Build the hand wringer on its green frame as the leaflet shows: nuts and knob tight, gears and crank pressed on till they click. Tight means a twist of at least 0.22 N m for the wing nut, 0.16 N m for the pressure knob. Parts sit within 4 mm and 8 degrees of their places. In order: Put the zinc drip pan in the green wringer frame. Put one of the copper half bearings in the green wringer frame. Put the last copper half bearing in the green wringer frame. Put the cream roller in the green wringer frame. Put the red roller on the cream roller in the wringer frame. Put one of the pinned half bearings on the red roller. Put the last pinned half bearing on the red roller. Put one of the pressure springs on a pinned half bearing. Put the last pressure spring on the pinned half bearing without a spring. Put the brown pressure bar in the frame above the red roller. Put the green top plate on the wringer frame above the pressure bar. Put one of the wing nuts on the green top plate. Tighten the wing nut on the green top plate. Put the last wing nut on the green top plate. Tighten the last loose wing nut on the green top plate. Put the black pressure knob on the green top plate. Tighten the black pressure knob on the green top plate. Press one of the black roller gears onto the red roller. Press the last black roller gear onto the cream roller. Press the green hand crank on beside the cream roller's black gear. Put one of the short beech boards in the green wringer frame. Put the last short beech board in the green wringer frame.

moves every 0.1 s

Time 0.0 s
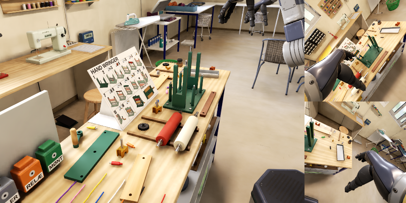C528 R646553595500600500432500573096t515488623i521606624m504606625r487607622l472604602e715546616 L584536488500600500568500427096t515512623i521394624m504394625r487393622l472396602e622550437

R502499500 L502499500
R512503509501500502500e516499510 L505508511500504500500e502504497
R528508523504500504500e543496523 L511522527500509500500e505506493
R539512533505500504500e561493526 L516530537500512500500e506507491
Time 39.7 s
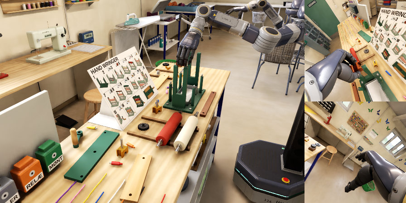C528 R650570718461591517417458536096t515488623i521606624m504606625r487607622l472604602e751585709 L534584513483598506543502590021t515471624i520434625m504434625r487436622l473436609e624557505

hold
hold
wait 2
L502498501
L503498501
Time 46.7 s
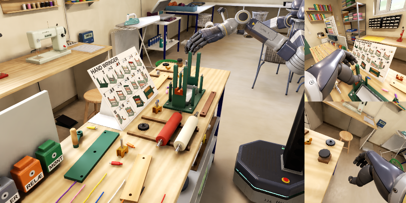C528 R574628704488598483419500558045t515517624i521577625m504578626r488578622l473580609e681584695 L550570525447579530578530555042t515482624i521425625m504425625r487424622l473422609e654572481

L523500525490515501500e512496493
L524499525490515501500e509496495
L525499525490515502500e507496497
L525499525489515502500e508495496
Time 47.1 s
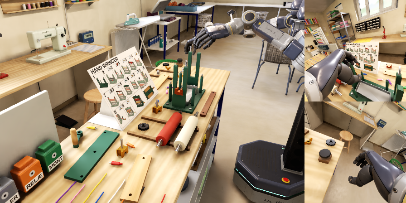C528 R574628704488598483419500558045t515517624i521577625m504578626r488578622l473580609e681584694 L560570536452583529587539530042t515482624i521425625m504425625r487424622l473422609e659571478

L524498524489514501500e506493496
L524499525490515501500e504492497
L523500524490515501500e503492497
L522499522490515501500e502492498
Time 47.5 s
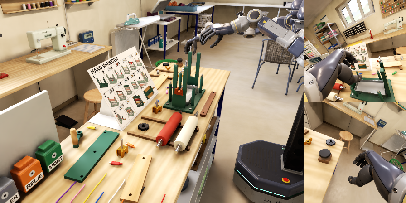C528 R574628704488598483419500558045t515517624i521577625m504578626r488578622l473580609e681584694 L571570547457587525590544503042t515482624i521425625m504425625r487424622l473422609e662567477

L520498521489515502500e502489498
L517498518489515502500e500490499
L514499514490514501500e500490499
L509499508490514501500
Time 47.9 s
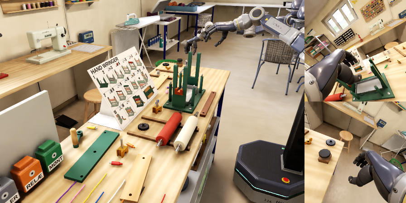C528 R574628704488598483419500558045t515517624i521577625m504578626r488578622l473580609e681584694 L577570554460589519586544476042t515482624i521425625m504425625r487424622l473422609e663563476

L504499503490514501500
L501499501494509501500
L501499500
hold
